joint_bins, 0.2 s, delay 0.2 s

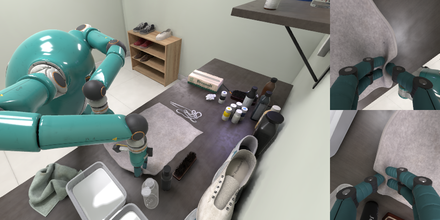R joints 52 113 -33 106 106 -74 -64, 433 -479 40, -1 -1 -100, 14 99 -1, 2, tips 0 -9 145, 12 9 147, -12 10 146. L joints 136 -15 -77 58 -84 86 -80, 283 -307 40, -1 0 -100, -100 2 1, 1, tips 0 9 146, 12 -9 147, -12 -10 147. Torso joints 319. Camera 493 -758 598, 6 73 -68, 100 -6 2

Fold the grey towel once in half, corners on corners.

131 126 132 127 128 121 135 0 128 130 128 128 126 128 128 127 129 130 131 131 128 131 131 132 0 128 130 128 128 131 128 128 130 128 128
